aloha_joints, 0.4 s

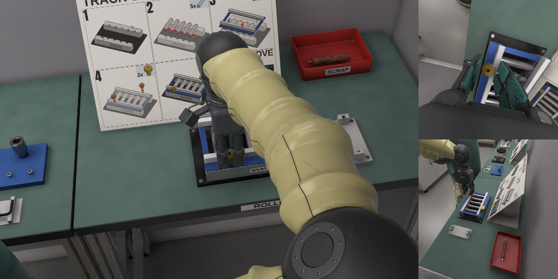R joints 135 29 59 113 124 72 101, 619 -28 936, 1 0 -100, 55 84 1, 35. Torso joints 430. Camera 219 -543 1700, 38 55 -74, 77 -63 -7
[2.355, 0.505, 1.032, 1.979, 2.169, 1.252, 1.770, 0.31, 0.430]

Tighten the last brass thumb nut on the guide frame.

[2.290, 0.537, 1.108, 1.979, 2.121, 1.306, 1.316, 0.31, 0.430]
